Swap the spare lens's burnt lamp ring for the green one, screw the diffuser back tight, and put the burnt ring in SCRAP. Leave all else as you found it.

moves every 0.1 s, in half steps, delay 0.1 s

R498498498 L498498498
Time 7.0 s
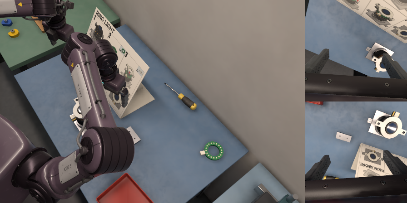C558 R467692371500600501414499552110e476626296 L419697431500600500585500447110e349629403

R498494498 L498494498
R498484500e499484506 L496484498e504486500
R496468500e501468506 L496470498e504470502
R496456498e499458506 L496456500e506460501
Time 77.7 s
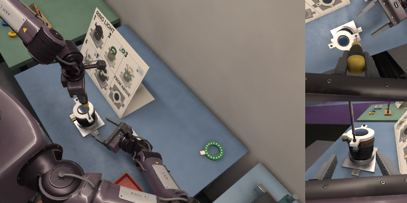C558 R452739368422522559560499580080e519671270 L442697375500600500514500401029e380611415

L496498500
hold
L496498500500504500500
L496498500500522500500
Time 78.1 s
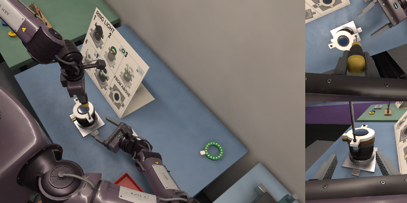C558 R452739368422522559560499580080e519671270 L442696374500600500513500401029e380611415

L496498500500546500500
L496500500500572500500e497486488
L498500500500594500500
L498498500502602500500
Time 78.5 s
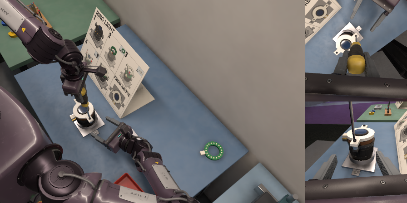C558 R452739368422522558560499580080e519671270 L442696375500600500472500404029e379609414

L498498498500604500500e495484485
L496498500500604500500
L496498500500606498500
L496498500500604498500e491484485
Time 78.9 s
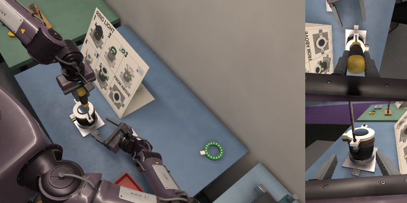C558 R452739368422522558560499580080e519671270 L442696375500600500412500453029e378606411

L496498500500604500500
L496498500500604500500
L498498500500606498500e492482481
L498498502500606498500
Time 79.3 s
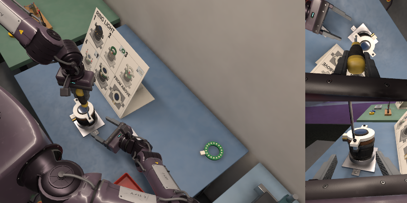C558 R452739368422522559560499580080e519671270 L442696375500600500408500540029e376601406

L498498500500604500500
L496500500500604500500e496486479
L496500500500606500500
L496498500500606498500
